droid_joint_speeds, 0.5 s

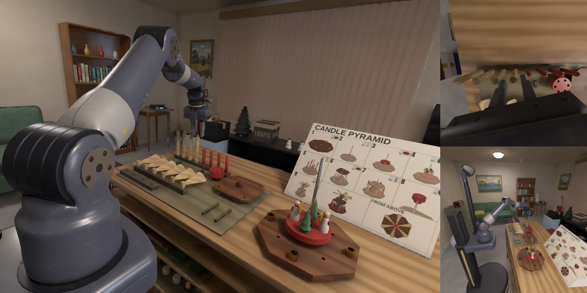R joints -25 60 40 -2 70 11, 665 279 1041, 17 4 -98, 26 -97 0, 31. Torso joints 589. Base. Camera -52 -377 1287, 77 57 -30, 61 -79 7

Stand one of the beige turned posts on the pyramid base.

[0.00, 0.05, 0.04, 0.00, -0.09, 0.00, 0.72, 0.000, 0.000, 0.000, 0.000]
